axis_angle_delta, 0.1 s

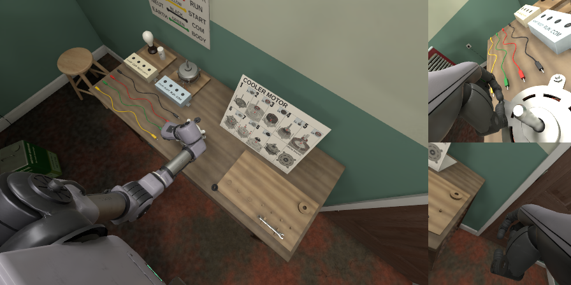R 265 -416 196, 0 0 -100, 99 -15 0, 8, tips 15 30 109, 22 63 109, 5 43 74, -11 40 66, -27 38 59. L 371 432 72, -2 8 -100, 20 -98 -8, 0, tips 16 -35 108, 22 -54 110, 5 -44 74, -11 -41 65, -27 -37 59. Base. Head 40 69. Camera 203 36 949, 28 23 -93, 65 -76 0

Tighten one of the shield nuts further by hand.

right position: 0.0 0.0 0.0; gripper: 0.8; thumb: 0.0 0.0 0.0; index: 0.0 0.0 0.0; middle: 0.0 0.0 0.0; ring: 0.0 0.0 0.0; little: 0.0 0.0 0.0
left position: -0.1 0.0 -0.3; rotation: 0.34 0.94 0.03 0.2; thumb: 0.0 -0.3 -0.1; index: -0.1 0.4 -0.2; middle: 0.0 0.0 -0.1; ring: 0.0 0.0 0.0; little: 0.0 0.0 0.0
base: 0.0 0.0 0.0
